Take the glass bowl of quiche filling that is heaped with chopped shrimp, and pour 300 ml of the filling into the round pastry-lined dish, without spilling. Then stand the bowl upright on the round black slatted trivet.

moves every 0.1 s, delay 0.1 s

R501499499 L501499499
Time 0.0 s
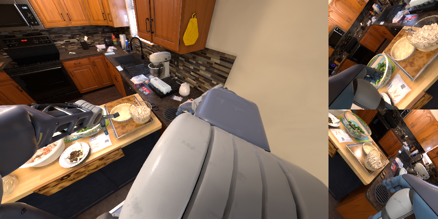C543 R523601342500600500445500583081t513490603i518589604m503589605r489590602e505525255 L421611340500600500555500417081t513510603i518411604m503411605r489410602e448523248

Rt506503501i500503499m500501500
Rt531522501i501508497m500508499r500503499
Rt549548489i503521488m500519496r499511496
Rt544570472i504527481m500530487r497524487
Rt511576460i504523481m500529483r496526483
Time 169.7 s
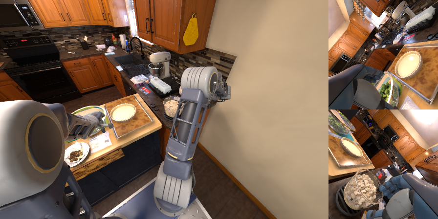C543 R551625403478595520431470566044t512511605i518567605m503567605r490568602e528546335 L413618351492597524531526408081t513510603i518411604m503411605r489410602e453525263

hold
hold
hold
hold
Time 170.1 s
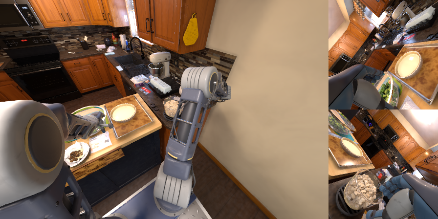C543 R551625403478595520431470566044t512511605i518567605m503567605r490568602e528546335 L413618351492597524531526408081t513510603i518411604m503411605r489410602e453525263

hold
hold
hold
hold
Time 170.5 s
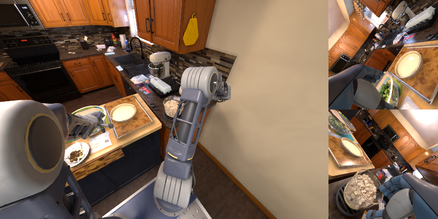C543 R551625403478595520431470566044t512511605i518567605m503567605r490568602e528546335 L413618351492597524531526408081t513510603i518411604m503411605r489410602e453525263

hold
hold
hold
hold
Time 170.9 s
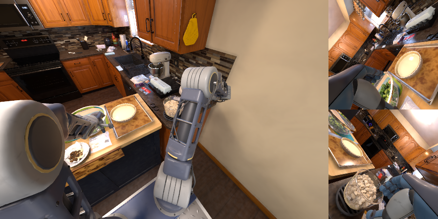C543 R551625403478595520431470566044t512511605i518567605m503567605r490568602e528546335 L413618351492597524531526408081t513510603i518411604m503411605r489410602e453525263

done
